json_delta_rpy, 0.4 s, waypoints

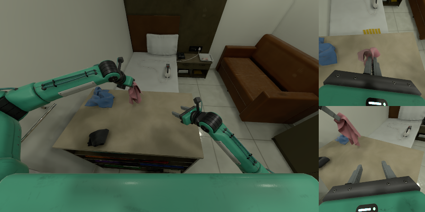R 515 -112 1004, 70 51 -50, 59 -81 0, 60. L 657 178 1076, 54 -18 -82, -32 -95 0, 3. Base. Head 0 50. Camera 132 0 1505, 64 0 -77, 0 -100 0

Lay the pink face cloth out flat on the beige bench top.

{"right": {"position": {"x": 0.2, "y": -0.1, "z": 0.2}, "grip": 0.55}, "left": {"position": {"x": -28.7, "y": -70.9, "z": 141.6}, "rotation": {"roll": -0.9, "pitch": -1.5, "yaw": -14.8}, "grip": 0.00}}
